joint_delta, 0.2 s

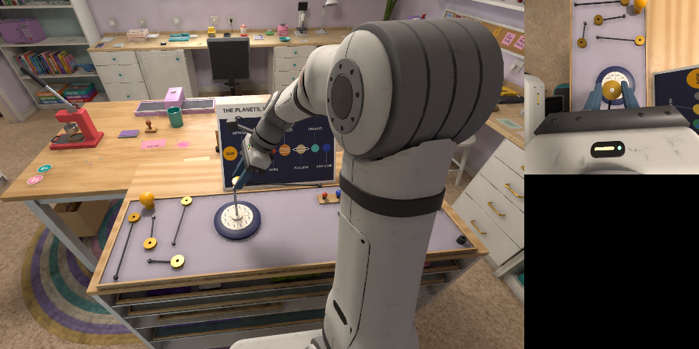R joints -5 13 113 36 59 71, 499 149 194, -3 50 -87, 100 6 0, 34. Torso joints 520. Base. Camera 6 141 658, 73 -8 -67, -11 -99 0

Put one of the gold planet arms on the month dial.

R488510497507488503466
